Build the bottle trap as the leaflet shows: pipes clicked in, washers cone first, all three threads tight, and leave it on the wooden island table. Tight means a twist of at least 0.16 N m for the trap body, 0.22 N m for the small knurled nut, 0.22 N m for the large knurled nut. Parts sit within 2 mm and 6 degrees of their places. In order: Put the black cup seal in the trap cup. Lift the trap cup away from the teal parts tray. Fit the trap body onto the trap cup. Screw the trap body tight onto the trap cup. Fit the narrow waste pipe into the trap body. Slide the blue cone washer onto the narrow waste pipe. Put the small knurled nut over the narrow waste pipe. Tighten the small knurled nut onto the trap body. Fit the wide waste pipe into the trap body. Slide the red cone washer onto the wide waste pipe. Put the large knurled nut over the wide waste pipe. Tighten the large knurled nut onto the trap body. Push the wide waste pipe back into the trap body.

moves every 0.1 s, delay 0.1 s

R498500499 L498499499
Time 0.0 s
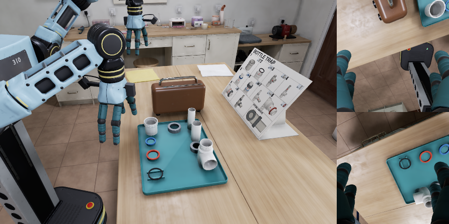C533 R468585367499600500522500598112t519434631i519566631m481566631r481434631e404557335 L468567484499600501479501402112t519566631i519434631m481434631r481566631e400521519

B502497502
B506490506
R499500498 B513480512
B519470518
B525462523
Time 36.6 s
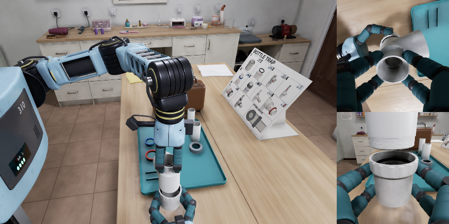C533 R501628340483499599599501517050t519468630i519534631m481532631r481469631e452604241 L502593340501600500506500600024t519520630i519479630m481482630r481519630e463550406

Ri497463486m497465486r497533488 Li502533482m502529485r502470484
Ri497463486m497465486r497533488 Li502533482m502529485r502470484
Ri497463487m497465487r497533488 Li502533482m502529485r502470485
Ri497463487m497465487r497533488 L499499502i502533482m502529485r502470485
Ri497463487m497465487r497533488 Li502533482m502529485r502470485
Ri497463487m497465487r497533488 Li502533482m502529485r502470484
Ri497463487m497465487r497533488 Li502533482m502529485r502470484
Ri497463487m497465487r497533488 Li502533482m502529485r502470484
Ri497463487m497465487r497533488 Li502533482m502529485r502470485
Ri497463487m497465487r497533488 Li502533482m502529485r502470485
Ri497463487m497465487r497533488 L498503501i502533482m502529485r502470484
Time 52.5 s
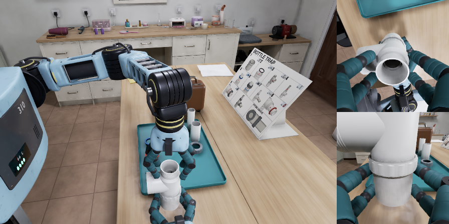C533 R501628340483499599599501517048t519468630i519532631m481532631r481469631e452604241 L501598340500600499599500515047t519531631i519468631m481469631r481531631e464555407

Ri497466488m497466487r497534487 L499500501500426500500
Ri497466488m497466487r497534487 L499500501500426500500
Ri497466488m497466487r497534487 L499500501500426500500
Ri497466488m497466487r497534487 L499499501500427500500
Ri497466488m497466487r497534487 L498499501500430500500
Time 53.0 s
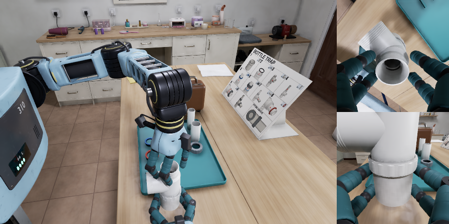C533 R501628340483499599599501517048t519468630i519532631m481532631r481469631e452604241 L502598339501600500537500593047t519531631i519468631m481469631r481531631e463553406

Ri497466488m497466487r497534487 L498499501500449500500
Ri497466488m497466487r497534487
Ri497466488m497466487r497534487
Ri497466488m497466487r497534487
Ri497466488m497466487r497534487 L499500501499499500500
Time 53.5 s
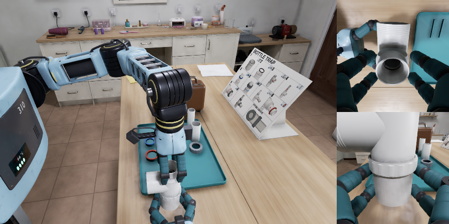C533 R501628340483499599599501517048t519468630i519532631m481532631r481469631e452604241 L502598339501600500484500599047t519531631i519468631m481469631r481531631e463552406

Ri497466488m497466487r497534487
Ri497466488m497466487r497534487
Ri497466488m497466487r497534487 Lt500489501i500511501m500511501r500488500
Ri497466488m497466487r497534487
Ri497466488m497466487r497534487 L498499501500501500500t500488500i500512500m500511500r500487499
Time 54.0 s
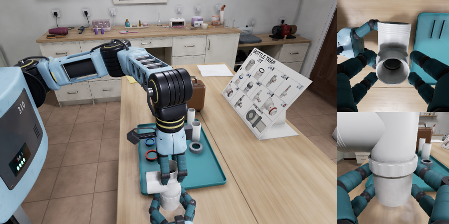C533 R501628340483499599599501517048t519468630i519532631m481532631r481469631e452604241 L502598339501600500483501598043t519529631i519470631m481471631r481530631e463552406

Ri497466488m497466487r497534487 Lt500497499i500505499m500505499r500494499
Ri497466488m497466487r497534487 L498499501500514500500t500489496i500517494m500517494r500483494
Ri497466488m497466487r497534487 L499499501500535500500t500481491i500530486m500530486r500471486
Ri497466488m497466487r497534487 L499499501500555500500t500476489i500535481m500535481r500465481
Ri497466488m497466487r497534487 L499499501500567500500t500478490i500534482
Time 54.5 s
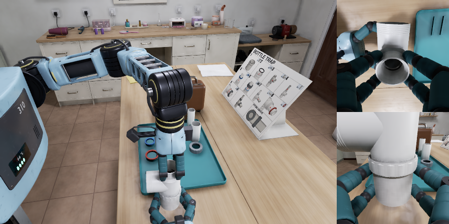C533 R501628340483499599599500517047t519468630i519532631m481532631r481469631e452604241 L502598339501600500497500600025t519520630i519479631m481479631r481520631e463552407

Ri497466488m497466487r497534487 L499499501500572500500m500533482
Ri497466488m497466487r497534487 L498499501500573500500
Ri497466488m497466487r497534487 L498499501500574499500r500468482
Ri497466488m497466487r497534487 L498499501500574499500
Ri497466488m497466487r497534487 L498499501500574500500
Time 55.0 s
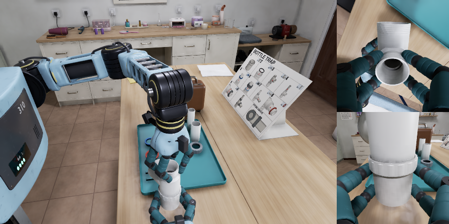C533 R501628340483499599599500517047t519468630i519532631m481532631r481469631e452604241 L501599339500600499581501559024t520519630i519479631m481481630r481519630e464554406

Ri497466488m497466487r497534487 L498499501500574500500
Ri497466488m497466487r497534487 L499499501500574500500
Ri497466488m497466487r497534487 L499498501500574499500
Ri497466488m497466487r497534487 L499498501500573499500
Ri497466488m497466487r497534487 L498498501500573500500
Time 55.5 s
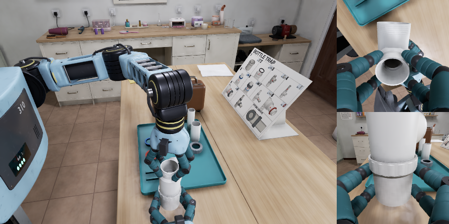C533 R501628340483499599599501517047t519469630i519532631m481532631r481469631e452603241 L500599340499600499592501460024t520519630i519479631m481481630r481518630e464556406

Ri497466488m497466487r497534487 L498499501500574500500
Ri497466488m498466487r497534487 L498499501500574500500
Ri497466488m498466487r498534487 L499499502500574500500
Ri497466488m498466487r498534487 L499499502500574500500
Ri497466488m498466487r498534487 L499499502499574500500
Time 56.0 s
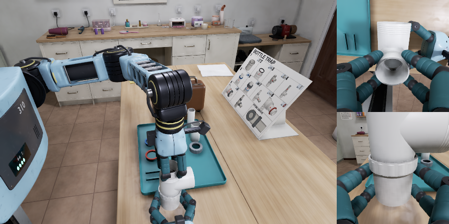C533 R501628340483499599599501517047t519469630i519532631m481532631r481469631e452603241 L501599342499600501502501400024t520519630i519479631m481481630r481518630e464557406

Ri497466488m498466487r498534487 L499499501499574500500
Ri498466488m498466487r498534487 L499498501499574500500
Ri498466488m498466487r498534487 L499498501500574500500
Ri498466488m498466487r498534487 L498499501500574500500
Ri498466488m498466487r498534487 L498499501500574500500
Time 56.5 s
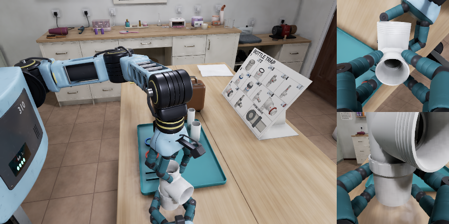C533 R501628340483499599599501517047t519469630i519532631m481532631r481469631e452603241 L502599342500600501415500448023t520519630i519479631m481481630r481518630e464558406

Ri498466488m498466487r498534487 L498499501500574500500
Ri498466488m498466487r498534487 L499499501500574500500t498480492i501534482m501532483r501468483
Ri498466488m498466487r498534487 L499499501500574500500i501534482m501532483r501468483
Ri498466488m498466487r498534487 L499499501500573500500i501534482m501532483r501468483
Ri498466488m498466487r498534487 L499499501500561500500i501534482m501532483r501468483
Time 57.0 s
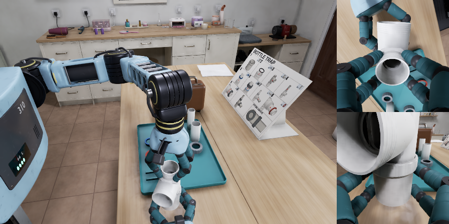C533 R501628340483499599599501517047t519469630i519532631m481532631r481469631e452604241 L503599340501600501412500547024t520519630i519479631m481481630r481518630e464559406

Ri498466488m498466487r498534487 L498498501500539500500i502534482m502532483r502468483
Ri498466488m498466487r498534487 L498498501500519500500i502534482m502532483r502468483
Ri498466488m498466487r498534487 Li502534482m502532483r502468483
Ri498466488m498466487r498534487 Li502534482m502533483r502468483
Ri498466488m498466487r498534487 Li502534482m502533483r502468483
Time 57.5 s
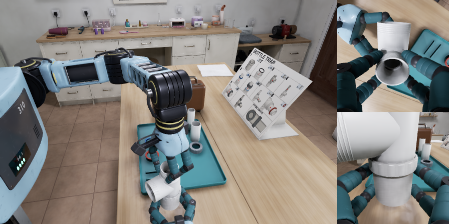C533 R501628340483499599599500517047t519469630i519532630m481532631r481469631e452604241 L502599340501600500440500580024t520519630i519479631m481481630r481518630e464559406

Ri498466488m498466487r498534487 Li502534482m502532483r502468483
Ri498466488m498466487r498534487 Lt499484494i501527488m501525488r501475488
Ri498466488m498466487r498534487 Lt500495498i501510497m501509497r501491497
Ri498466488m498466487r498534487 L499498501500496500500t500501500i500499500m500499500r500501500
Ri498466488m498466487r498534487 L499499501500478500500t500503500i500497500m500497500r500503500
Ri498466488m498466487r498534487 L499499501500457500500t500504500i500495500m500496500r500504500
Ri498466488m498466487r498534487 L498499501500440500500t499510500i500491500m500491500r500511500
Ri498466488m498466487r498534487 L498499501500432500500t499510501i500490500m500491500r500512500
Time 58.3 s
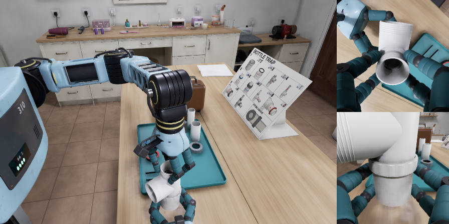C533 R501628340483499599599501517047t519469630i519532631m481532631r481469631e452604241 L503599340501600500426500567031t520523630i519476631m481477631r481522631e464559406

Ri498466488m498466487r498534487 L498500501500430500500t499506501i500494500m500494500r500508500
Ri498466488m498466487r498534487 L499500501500429500500i500498500r500503500
Ri498466488m498466487r498534487 L499500501500429500500
Ri498466488m498466487r498534487 L498500501500428500500i500501500
Ri498466488m498466487r498534487 L498500501500428500500
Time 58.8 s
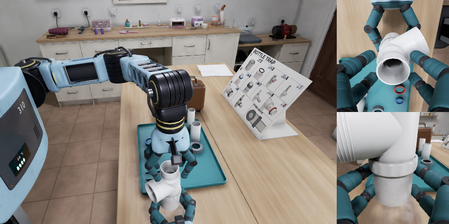C533 R501628340483499599599501517047t519469630i519532631m481532631r481469631e452604241 L503599341500600501403500477047t519531631i519468631m481469631r481532631e464558406

Ri498466488m498466487r498534487 L498499501500428499500
Ri498466488m498466487r498534487 L499499501500429499500
Ri498466488m498466487r498534487 L499499501500429499500
Ri498466488m498466487r498534487 L499499501500429500500
Ri498466488m498466487r498534487 L499500501500432500500
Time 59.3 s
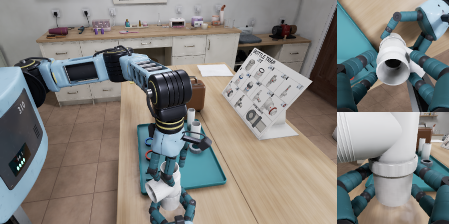C533 R501628340483499599599501517047t519469630i519532631m481532631r481469631e452604241 L501599342499600501468500405046t519531631i519469631m481469631r481531631e464557407

Ri498466488m498466487r498534487 L499500501500451500500
Ri498466488m498466487r498534487 L498500501500472500500
Ri498466488m498466487r498534487
Ri498466488m498466487r498534487
Ri498466488m498466487r498534487
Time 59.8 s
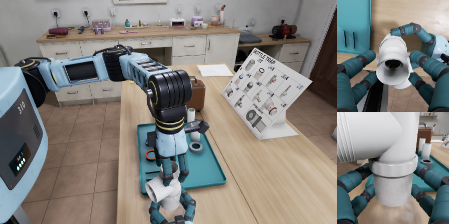C533 R501628340483499599599501517047t519469630i519532631m481532631r481469631e452604241 L501599341499600500530500405046t519531631i519469631m481469631r481531631e464556407

Ri498466488m498466487r498534487
Ri498466488m498466487r498534487
Ri498466488m498466487r498534487
Ri498466488m498466487r498534487
Ri498466488m498466487r498534487 L499500501
Ri498466488m498466487r498534486
Ri498466488m498466487r498534486
Ri498466488m498466487r498534487 L498500501
Ri498466488m498466487r498534487
Ri498466488m498466487r498534487
Ri498466488m498466487r498534487
Ri498466488m498466487r498534487 Lt500488500i500512500m500511500r500489500
Ri498466488m498466487r498534487 L498498501
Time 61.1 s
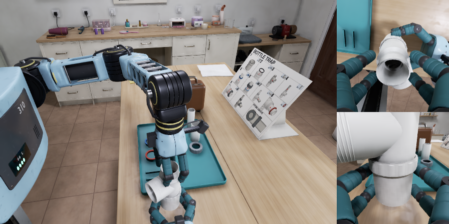C533 R501628340483499599599501517047t519469630i519532631m481532631r481469631e452604241 L501599341499600500530501405046t519531631i519469631m481469631r481531631e464556407

Ri498466488m498466487r498534487 L498498500500501500500t500488500i500512500m500511500r500488500
Ri498466488m498466487r498534487 Lt500499500i500505500m500504500r500496500
Ri498466488m498465487r498534487 L499499501500512500500t500498499i500502499m500501500r500499500
Ri498466488m498466487r498534487 L499499501500531500500t500489496i500516494m500515495r500486495
Ri498466488m498466487r498534487 L499499501500548500500t500480492i500528487m500527488r500473488
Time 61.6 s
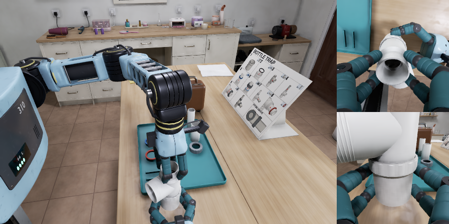C533 R501628340483499599599500517047t519469630i519532631m481532631r481469631e452604241 L501599341499600500524501403028t519522631i519478631m481478631r481522631e464556406

Ri498466488m498466487r498534487 L498499501500559500500t500475489i500536481m500535482r500465482
Ri498466488m498466487r498534487 L498499501499563500500
Ri498466488m498466487r498534487 L498499501499564500500
Ri498466488m498466487r498534487 L499499501499564500500
Ri498466488m498466487r498534487 L499499501500565499500t498479490
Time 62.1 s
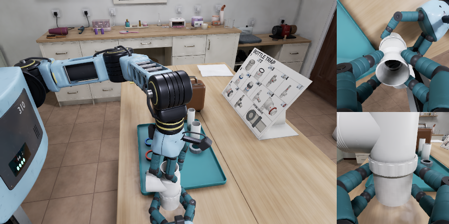C533 R501628340483499599599500517047t519469630i519532631m481532631r481469631e452604241 L501599342499600501453500412022t520518630i519480630m481480630r481520630e464557406

Ri498466488m498466487r498534487 L499499501500565500500
Ri498466488m498466487r498534487 L498499501500565500500
Ri498466488m498466487r498534487 L498499501499554500500
Ri498466488m498466487r498534487 L498499501499535500500
Ri498466488m498466487r498534487
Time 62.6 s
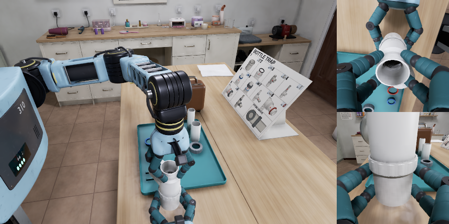C533 R501628340483499599599501517047t519469630i519532630m481532631r481469631e452603241 L502599341500600501402501481021t520518630i519480630m481480630r481520630e464558406

Ri498466488m498466487r498534486
Ri498466488m498466487r498534487
Ri498466488m498466487r498534486
Ri498466488m498466487r498534486 L498498501500502500500
Ri498466488m498466487r498534486 L498498501500507500500
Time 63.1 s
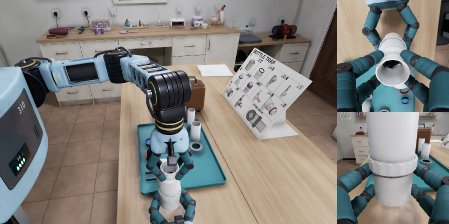C533 R501628340484499599599501516047t519468630i519532630m481532630r481469631e452604241 L502599341501600501400501495021t520518630i519480630m481480630r481520630e464558407

Ri498466488m498466487r498535486 L499499501500513500500
Ri498466488m498466487r498535486 L499499501500512500500
Ri498466488m498466487r498535486
Ri498466488m498466487r498535486 Lt498480491i501534481m501533482r501467482
Ri498466488m498466487r498535486
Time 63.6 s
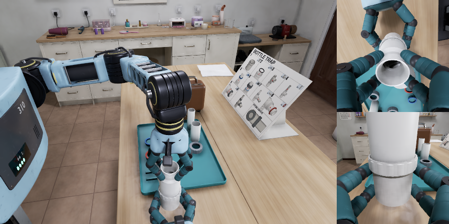C533 R501628340484499599599501516047t519468630i519532630m481531630r481469631e452604241 L503599341501600501400501506021t520518630i519480630m481480630r481520630e464558407

Ri498466488m498466487r498535486
Ri498466488m498466487r498535486
Ri498466488m498466487r498535486 L498498501500503501500i501534482m501534482r501467482
Ri498466488m498466487r498535486 L498498501500507501500t498480492i501534482m501534482r501467482
Ri498466488m498466487r498535486 L498498501500509500500i501534482m501534482r501467482
Ri498466488m498466488r498534487 Li501534482m501534482r501467482
Ri498466488m498466487r498535486 Li501534482m501534482r501467482
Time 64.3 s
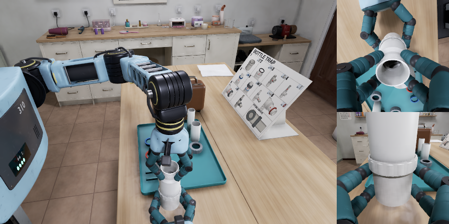C533 R501628340484499599599501516047t519468630i519532630m481531630r481469631e452604241 L503599341500600501401500511021t520518630i519480630m481480630r481520630e464558406

Ri498467488m498466487r498535486 Li501534482m501534482r501466482
Ri498467488m498466487r498535486 Li501534482m501534482r501466482
Ri498467489m498466488r498534487 Li502534481m502534481r502466481
Ri498467489m498466488r498534487 Li502534481m502534481r502466481
Ri498467489m498466488r498534487 Li502534481m502534481r502466481
Ri498467489m498466488r498535487 Li502534481m502534481r502466481
Ri498467488m498466487r498535486 Li502534481m502534481r502466481
Ri498467489m498466488r498535487 Li502534481m502534481r502466481
Ri498467489m498466488r498534487 Li502534481m502534481r502466481
Ri498467489m498466488r498534487 Li502534481m502534481r502466481
Ri498467489m498466488r498535487 Li502534481m502534481r502466481
Ri498467488m498466487r498535486 Li502534481m502534481r502466481
Ri498467489m498466488r498535487 Li502534481m502534481r502466481
Ri498467489m498466488r498534487 L498498501500505500500i502534481m502534481r502466481
Ri498467489m498466488r498534487 L499498501500508500500i502534481m502534481r502466481
Ri498467489m498466488r498535487 L499498501500508500500i502534481m502534481r502466481
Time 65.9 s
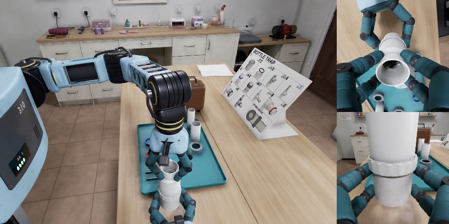C533 R501628340484499599599501516047t519468630i519532630m481531630r481469631e452604241 L503599341501600501401501514021t520517630i519480630m481480630r481520630e464558406

Ri498467488m498466487r498535486 Li502534481m502534481r502466481
Ri498467488m498466487r498535486 Lt497481492i502534481m502533481r502466481
Ri498467489m498466488r498535487 L498498501i502534481m502533481r502466481
Ri498467489m498467488r498534487 Li503534481m503533481r503466481
Ri498467489m498467488r498535487 Li503534482m503533482r503466481
Rt500511498i499483496m499482496r499519495 Li503534482m503533482r503466481
